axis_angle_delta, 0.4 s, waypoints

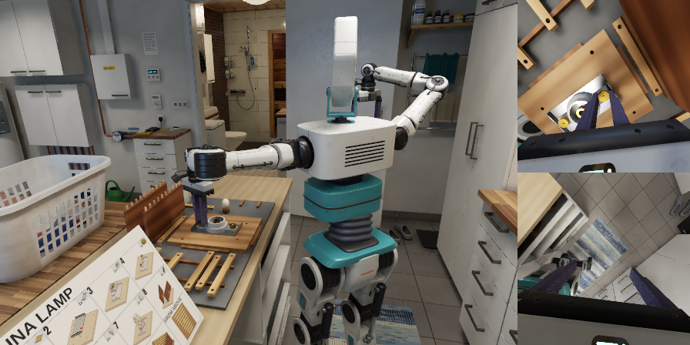R 350 -369 319, 0 0 -100, 0 -100 0, 128. L 247 506 62, 0 0 -100, 91 41 0, 25. Base. Camera -895 761 647, 86 -38 -33, -42 -91 -3

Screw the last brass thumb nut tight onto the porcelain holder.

right position: 0.0 0.0 0.0
left position: -0.1 0.1 0.0; rotation: 0.01 0.00 -1.00 52.5; gripper: 1.5
base: -0.1 0.0 0.0
